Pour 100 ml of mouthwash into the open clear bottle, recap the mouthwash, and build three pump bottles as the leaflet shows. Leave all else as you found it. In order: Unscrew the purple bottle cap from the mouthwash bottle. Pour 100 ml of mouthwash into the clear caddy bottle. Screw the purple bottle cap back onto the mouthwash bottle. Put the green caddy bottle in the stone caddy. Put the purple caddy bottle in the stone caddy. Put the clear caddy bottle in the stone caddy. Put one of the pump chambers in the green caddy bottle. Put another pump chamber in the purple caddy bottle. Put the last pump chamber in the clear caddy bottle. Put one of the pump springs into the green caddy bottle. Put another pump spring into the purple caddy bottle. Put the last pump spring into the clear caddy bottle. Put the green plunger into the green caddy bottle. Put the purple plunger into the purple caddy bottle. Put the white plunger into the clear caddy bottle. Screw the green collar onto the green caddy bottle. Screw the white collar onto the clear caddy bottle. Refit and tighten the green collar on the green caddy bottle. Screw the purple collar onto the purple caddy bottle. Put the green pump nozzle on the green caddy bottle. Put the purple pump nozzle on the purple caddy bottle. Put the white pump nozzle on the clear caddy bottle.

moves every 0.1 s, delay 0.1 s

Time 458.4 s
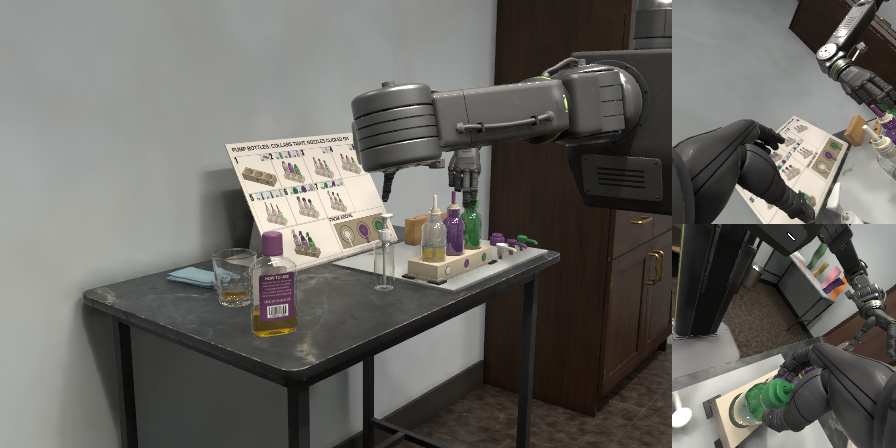C512 R570561615500600500477500403044t513511605i520567605m505568605r492533555l482533550e645504646 L521543571493577564509564424080t513507604i518414605m503415606r489414603l476414587e518512452

R501498500t500506500i500494500m500494500
Rt500511500i500489500m500489500
Rt501514497i499493499m500493498r500500499
Rt500501500i500499500m500499500r500501500
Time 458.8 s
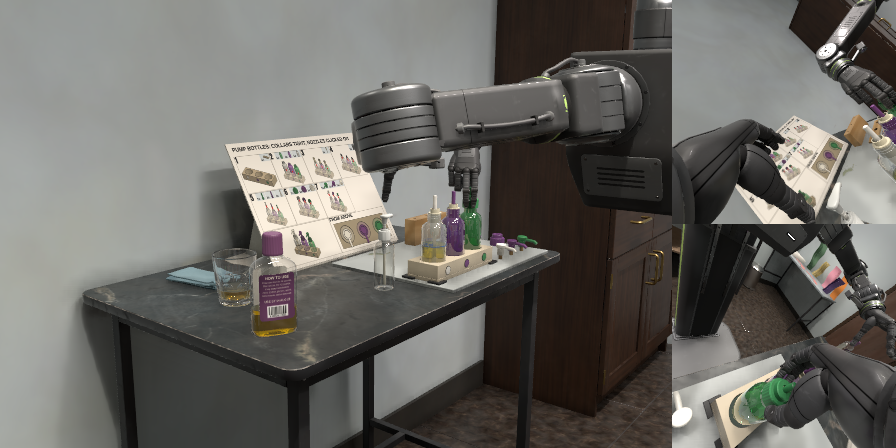C512 R570561615500600500477500403029t513519605i520560605m505560605r492533555l482533550e645503646 L521543571493577564509564424080t513507604i518414605m503415606r489414603l476414587e518512452

R501500499t500508498i499495499m500495499
R501502499t502528491i498482496m499484495r500500498l501500499
R501504499t506545475i497474490m499475488l501500498
R501506500500502500500t508549468i497472488m499474486
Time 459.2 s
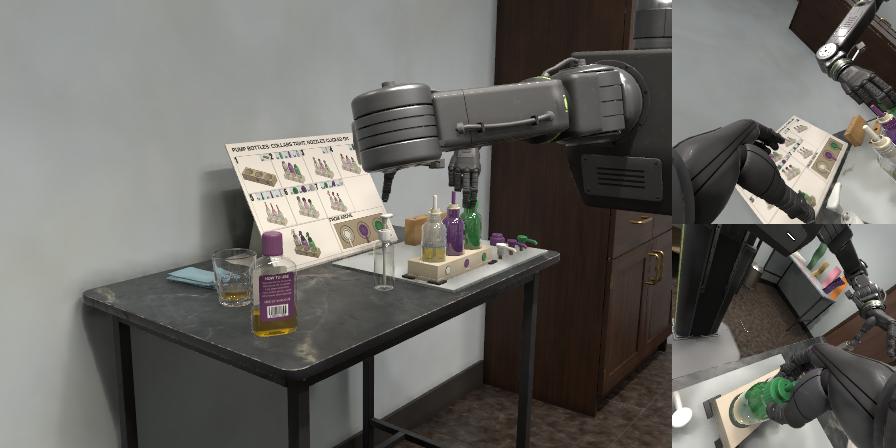C512 R570561615500600500477500403025t513520604i519558605m504557605r492534554l482533549e645504646 L521543571493577564509564424080t513507604i518414605m503415606r489414603l476414587e518512452

R501506500500510500500m500475487r500500498l501500498
R501506500500522499500t507547471i498473489m501477488r500500498l500500498
R501506500500539499500t505542476i497477491m500479490r500500498e526494501
R501506500500554500500t504537483i496481494m499482493r500500498l500500498e534488500
